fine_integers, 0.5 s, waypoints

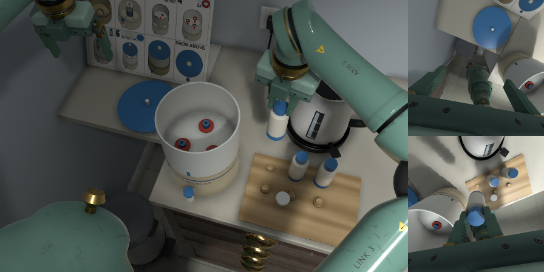R 500 -245 302, 0 0 -100, -37 -93 0, 29. L 560 189 352, 0 0 -100, 0 -100 0, 110. Camera 60 -184 919, 49 12 -86, 14 -99 -6
49967,-24500,30165,-30835,5955,-17,2921,56026,18944,35237,-31411,-13,15,11000

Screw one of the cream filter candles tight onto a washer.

51249,-19539,38253,-30377,7963,29,29,55991,18941,35261,-31416,-13,3,11000
